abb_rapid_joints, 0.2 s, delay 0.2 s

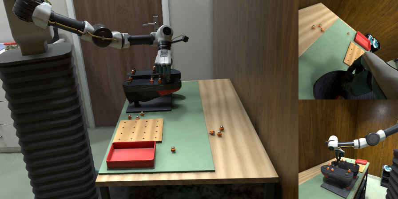R joints 55 -9 28 -38 -101 117, 579 -243 963, 0 0 -100, -36 -93 0, 4, tips 15 33 124, 16 61 125, 6 44 73, -10 40 65, -22 39 59. Torso joints 460. Base. Camera 233 -1588 1439, 16 91 -38, 97 -21 -9
MoveAbsJ [55.1,-8.8,28.1,-37.6,-101.5,117.2], vmax, fine, tool0;
g_MoveTo 4.4;
Set_thumb [14.8,33.1,124.4];
Set_index [16.1,61.1,125.2];
Set_middle [6.4,43.8,73.4];
Set_ring [-9.7,40.2,65.3];
Set_little [-21.5,39.2,59.1];
Set_torso [460.2];
Set_base [0.0,0.0,0.0];

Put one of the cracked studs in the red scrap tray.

MoveAbsJ [49.6,-9.2,38.2,-41.4,-100.1,107.0], vmax, fine, tool0;
g_MoveTo 0.0;
Set_thumb [20.7,74.4,102.4];
Set_index [23.7,24.4,104.3];
Set_middle [6.4,43.8,69.3];
Set_ring [-9.7,40.2,61.2];
Set_little [-20.4,40.2,54.9];
Set_base [0.0,0.1,0.0];
